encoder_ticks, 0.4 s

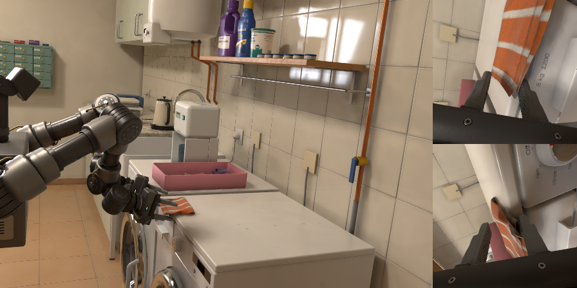R joints 122 -15 -140 124 -77 -60 149, 591 -55 865, 94 17 -29, -30 2 -95, 43. L joints 119 -2 -135 126 -72 -67 -50, 595 76 868, 93 -21 -29, -30 1 -95, 40. Torso joints 526. Base. Camera 168 -1402 1375, 38 91 -18, 92 -38 8
3436,1880,456,3454,1166,1361,3738,43,3405,2023,513,3480,1225,1285,1483,40,526,0,0,2048

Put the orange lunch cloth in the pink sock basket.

3446,1879,461,3463,1160,1367,3745,32,3408,2012,508,3486,1196,1281,1525,32,526,0,0,2048
